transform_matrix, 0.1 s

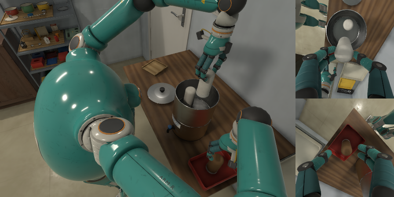R 379 -344 186, 0 0 -100, -68 73 0, 66, tips 0 -42 145, 12 41 147, -12 41 147. L 426 -113 386, 0 0 -100, 98 19 0, 39, tips 0 28 145, 12 -29 146, -12 -28 146. Base. Camera 56 -470 770, 24 63 -74, 93 -38 -3
right matrix: -0.731 -0.682 -0.003 0.379 -0.682 0.731 -0.002 -0.344 0.003 0.001 -1.000 0.186; gripper: 0.066; thumb: 0.000 -0.042 0.145; index: 0.012 0.041 0.147; middle: -0.012 0.041 0.147
left matrix: -0.194 0.981 -0.003 0.426 0.981 0.194 -0.001 -0.113 0.000 -0.003 -1.000 0.386; gripper: 0.039; thumb: 0.000 0.028 0.145; index: 0.012 -0.029 0.146; middle: -0.012 -0.028 0.146
base: 0.000 0.000 0.000

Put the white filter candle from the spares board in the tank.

right matrix: -0.732 -0.682 -0.003 0.379 -0.682 0.732 -0.001 -0.344 0.003 0.001 -1.000 0.186; middle: -0.012 0.042 0.147
left matrix: -0.196 0.981 -0.001 0.426 0.981 0.196 -0.002 -0.122 -0.002 -0.001 -1.000 0.386; gripper: 0.024; thumb: 0.000 -0.005 0.130; index: 0.012 -0.001 0.137; middle: -0.012 -0.001 0.136
